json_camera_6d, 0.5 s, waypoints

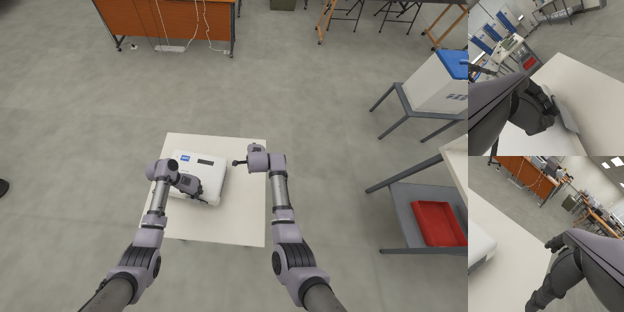R 79 18 884, 1 46 89, 9 -88 46, 96, tips 15 -12 123, 26 105 124, 5 106 125, -16 106 122, -40 102 103. L -191 176 870, 0 46 89, -98 -18 10, 12, tips 15 -35 124, 22 -61 125, 5 -61 125, -12 -56 122, -30 -57 109. Camera 975, 0 -46 -89
{"right": {"position": [0.079, 0.018, 0.884], "rotation": [-0.996, -0.079, 0.051, 0.094, -0.883, 0.460], "gripper": 0.096, "thumb": [0.015, -0.012, 0.123], "index": [0.026, 0.105, 0.124], "middle": [0.005, 0.106, 0.125], "ring": [-0.016, 0.106, 0.122], "little": [-0.040, 0.102, 0.103]}, "left": {"position": [-0.191, 0.176, 0.870], "rotation": [-0.206, 0.868, -0.452, -0.979, -0.182, 0.097], "gripper": 0.012, "thumb": [0.015, -0.035, 0.124], "index": [0.022, -0.061, 0.125], "middle": [0.005, -0.061, 0.125], "ring": [-0.012, -0.056, 0.122], "little": [-0.030, -0.057, 0.109]}}

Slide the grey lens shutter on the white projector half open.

{"right": {"position": [0.079, 0.018, 0.884], "rotation": [-0.996, -0.079, 0.052, 0.094, -0.883, 0.460], "gripper": 0.096, "thumb": [0.015, -0.012, 0.123], "index": [0.026, 0.105, 0.124], "middle": [0.005, 0.106, 0.125], "ring": [-0.016, 0.106, 0.122], "little": [-0.040, 0.102, 0.103]}, "left": {"position": [-0.191, 0.168, 0.851], "rotation": [-0.206, 0.868, -0.452, -0.979, -0.182, 0.096], "gripper": 0.014, "thumb": [0.015, -0.033, 0.124], "index": [0.022, -0.063, 0.125], "middle": [0.005, -0.062, 0.125], "ring": [-0.012, -0.058, 0.122], "little": [-0.030, -0.059, 0.109]}}
